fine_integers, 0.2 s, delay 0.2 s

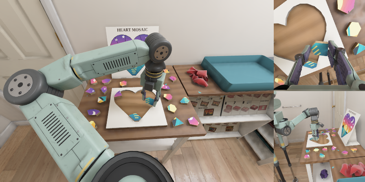R 553 -97 930, 2 0 -100, -50 -87 -1, 45. Base. Head -5 46. Camera 236 -7 1317, 69 -6 -72, -9 -100 0
55324,-9695,92982,-30319,8128,-240,4537,0,0,0,-905,8006

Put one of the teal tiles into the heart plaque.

52343,-5009,91747,-29253,11401,38,4169,-8,2,0,-927,8001
